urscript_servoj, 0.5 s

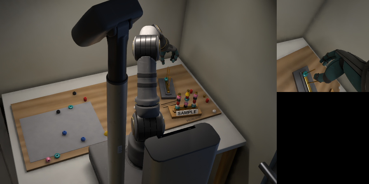R joints 14 27 -15 93 -35 44 80, 478 -292 160, 1 0 -100, 12 -99 0, 36, tips 13 15 104, 20 64 105, 5 64 105. Torso joints 584. Base. Camera -686 390 1160, 67 -31 -67, -38 -92 5
servoj([0.2382, 0.4781, -0.2652, 1.6281, -0.6117, 0.7630, 1.3913])
rq_move(142)
set_thumb([0.013, 0.015, 0.104])
set_index([0.020, 0.064, 0.105])
set_middle([0.005, 0.064, 0.105])
set_torso([0.584])
set_base([0.000, 0.000, 0.0000])

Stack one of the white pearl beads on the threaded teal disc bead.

servoj([0.0430, 0.1882, -0.2559, 2.0530, -0.8076, 0.7283, 1.6180])
rq_move(137)
set_thumb([0.013, 0.014, 0.104])
set_middle([0.005, 0.065, 0.105])
set_base([0.000, 0.000, 0.0002])
